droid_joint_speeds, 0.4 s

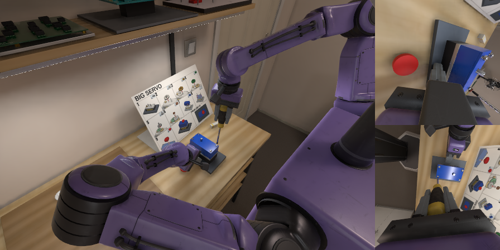R joints 160 11 46 110 -2 -77 139, 385 -34 1106, 0 0 -100, 91 43 0, 30. L joints 118 39 38 121 -49 -17 52, 418 46 889, 7 -63 -77, 8 -77 64, 0. Torso joints 750. Base. Camera 108 388 1523, 54 -49 -68, -67 -75 1

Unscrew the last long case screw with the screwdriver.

[-0.02, 0.02, 0.01, 0.00, -0.02, -0.01, 0.07, 0.78, 0.00, 0.00, 0.00, 0.00, 0.00, 0.00, 0.00, 1.00, 0.000, 0.000, 0.000, 0.000]
